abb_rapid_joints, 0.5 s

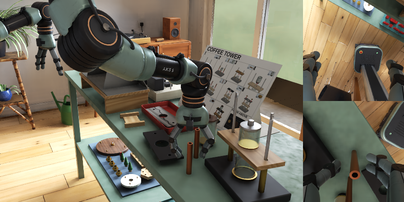R joints -5 34 76 36 -73 -129, 366 -478 72, 0 0 -100, -50 86 0, 50, tips 0 -34 145, 12 33 147, -12 33 147. L joints -4 0 110 0 -106 90, 389 239 193, 0 0 -100, 0 -100 0, 126, tips 0 75 145, 12 -74 147, -12 -74 147. Torso joints 940. Base. Camera -304 -889 525, 72 60 -36, 64 -77 0
T_ROB_R: MoveAbsJ [-5.1,34.0,75.6,35.7,-73.1,-128.5], vmax, fine, tool0;
T_ROB_R: g_MoveTo 49.6;
T_ROB_R: Set_thumb [0.0,-33.8,145.4];
T_ROB_R: Set_index [11.5,33.0,146.5];
T_ROB_R: Set_middle [-11.5,32.7,146.5];
T_ROB_L: MoveAbsJ [-4.1,0.3,110.5,0.3,-106.4,90.1], vmax, fine, tool0;
T_ROB_L: g_MoveTo 126.1;
T_ROB_L: Set_thumb [0.0,75.1,145.4];
T_ROB_L: Set_index [11.5,-74.1,146.5];
T_ROB_L: Set_middle [-11.5,-74.1,146.5];
Set_torso [940.4];
Set_base [0.0,0.0,0.0];

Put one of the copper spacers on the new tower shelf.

T_ROB_R: MoveAbsJ [-4.9,33.8,74.9,35.5,-72.7,-128.8], vmax, fine, tool0;
T_ROB_R: Set_thumb [0.0,-34.1,145.4];
T_ROB_R: Set_index [11.5,32.7,146.7];
T_ROB_R: Set_middle [-11.5,32.9,146.6];
